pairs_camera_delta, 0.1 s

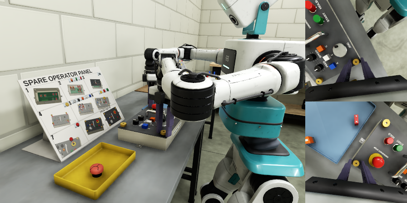R -12 12 1086, -3 96 29, 8 30 -95, 36. L 43 113 769, -3 95 30, 73 23 -64, 35. Base. Camera 407, 3 -95 -30

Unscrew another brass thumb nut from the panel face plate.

R: position x=+0 y=+0 z=+0 rotation rx=-1.0 ry=+26.7 rz=+8.3 | L: position x=+0 y=+0 z=+0 rotation rx=-0.9 ry=+26.3 rz=+8.1 | base forward=+0 left=+0 turn_left=+0.0
